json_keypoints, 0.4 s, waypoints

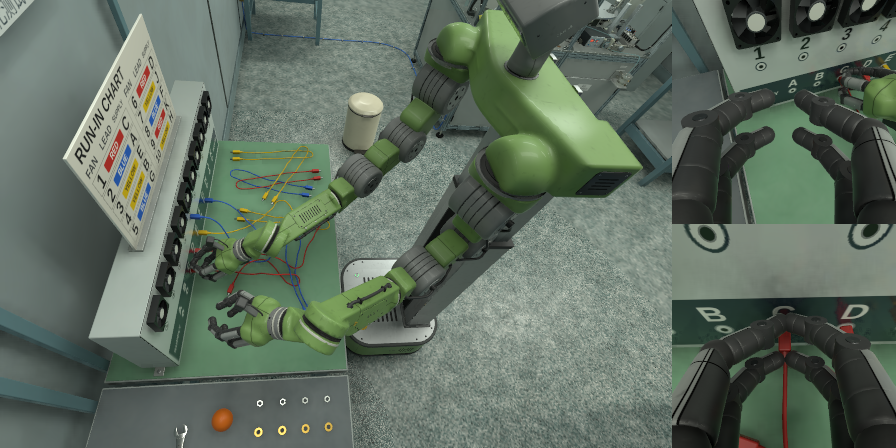R 727 153 69, 81 0 -59, 0 -100 0, 0, tips 18 -3 146, 18 6 147, -18 8 146, -18 -7 146. L 617 348 219, 78 -28 -56, -34 -94 0, 15, tips 18 16 146, 18 -16 147, -18 -16 147, -18 16 146. Base. Camera 474 593 941, -13 -55 -82, -99 7 11
{"right": {"points": [630.3, 153.1, 139.6, 727.3, 163.3, 68.9, 727.4, 143.3, 69.0], "thumb": [18.4, -2.5, 145.8], "index": [18.4, 6.3, 146.7], "middle": [-18.4, 8.2, 146.3], "ring": [-18.4, -7.4, 145.9]}, "left": {"points": [523.2, 381.9, 285.9, 610.8, 331.7, 218.8, 622.6, 364.7, 218.7], "thumb": [18.4, 15.5, 146.4], "index": [18.4, -15.6, 146.6], "middle": [-18.4, -15.6, 146.5], "ring": [-18.4, 15.8, 146.4]}, "base": [0.0, 0.0, 0.000]}

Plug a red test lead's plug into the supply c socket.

{"right": {"points": [626.4, 152.9, 138.0, 724.3, 163.4, 68.7, 724.3, 143.4, 68.7], "thumb": [18.4, 29.4, 121.9], "index": [18.4, -39.4, 108.0], "middle": [-18.4, -37.1, 109.9], "ring": [-18.4, 36.6, 109.6]}, "left": {"points": [526.6, 382.4, 283.9, 614.0, 332.0, 216.5, 625.9, 365.3, 216.4], "thumb": [18.4, 15.7, 147.2], "index": [18.4, -15.8, 146.7], "middle": [-18.4, -15.5, 146.6], "ring": [-18.4, 16.1, 146.3]}, "base": [0.7, 0.1, 0.000]}
